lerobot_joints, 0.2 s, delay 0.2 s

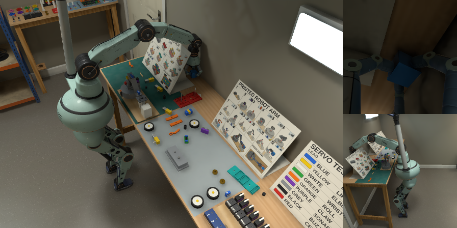R joints 5 55 58 1 60 3, 640 -60 874, 0 0 -100, 99 -15 0, 36, tips 0 -19 131, 26 13 133, -26 14 133. Torso joints 278. Base. Camera -229 -1352 2008, 34 63 -70, 88 -48 -1
{"j1.pos": 5.3, "j2.pos": 54.6, "j3.pos": 57.6, "j4.pos": 1.1, "j5.pos": 60.2, "j6.pos": 3.0, "grip.pos": 25, "thumb_x.pos": 0.0, "thumb_y.pos": -18.8, "thumb_z.pos": 130.6, "index_x.pos": 25.7, "index_y.pos": 13.5, "index_z.pos": 132.9, "middle_x.pos": -26.2, "middle_y.pos": 13.8, "middle_z.pos": 133.4, "t1.pos": 278.1, "forward.pos": 0.0, "left.pos": 0.0, "turn_left.pos": 0.0}

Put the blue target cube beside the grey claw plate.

{"j1.pos": 5.2, "j2.pos": 49.0, "j3.pos": 58.7, "j4.pos": 1.0, "j5.pos": 64.2, "j6.pos": 3.1, "grip.pos": 15, "thumb_x.pos": 0.0, "thumb_y.pos": -14.6, "thumb_z.pos": 128.5, "index_x.pos": 16.3, "index_y.pos": 9.7, "index_z.pos": 128.4, "middle_x.pos": -16.6, "middle_y.pos": 9.5, "middle_z.pos": 128.6, "t1.pos": 278.1, "forward.pos": -0.1, "left.pos": -0.1, "turn_left.pos": 0.0}
